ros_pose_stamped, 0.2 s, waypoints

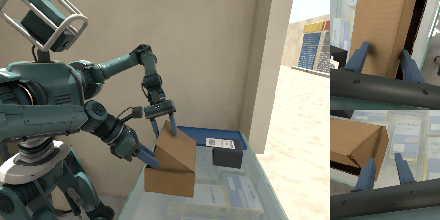R 463 -177 155, 67 32 -67, 43 -90 0, 36. L 474 23 145, 34 -34 -88, -93 1 -36, 57. Base. Camera 569 -691 466, -14 94 -30, 99 15 3
right_pose: {position: {x: 0.4629, y: -0.1770, z: 0.1550}, orientation: {x: -0.892, y: -0.202, z: -0.395, w: 0.089}}
right_gripper: {position: 0.0361}
left_pose: {position: {x: 0.4744, y: 0.0226, z: 0.1446}, orientation: {x: -0.659, y: 0.710, z: -0.248, w: 0.007}}
left_gripper: {position: 0.0575}
base: {forward: 0.0000, left: 0.0000, turn_left: 0.000}

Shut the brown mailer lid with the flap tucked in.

right_pose: {position: {x: 0.4445, y: -0.1845, z: 0.1970}, orientation: {x: -0.874, y: -0.267, z: -0.387, w: 0.118}}
right_gripper: {position: 0.0401}
left_pose: {position: {x: 0.4668, y: 0.0232, z: 0.1270}, orientation: {x: -0.642, y: 0.708, z: -0.288, w: 0.052}}
left_gripper: {position: 0.0605}
base: {forward: 0.0002, left: 0.0000, turn_left: 0.000}
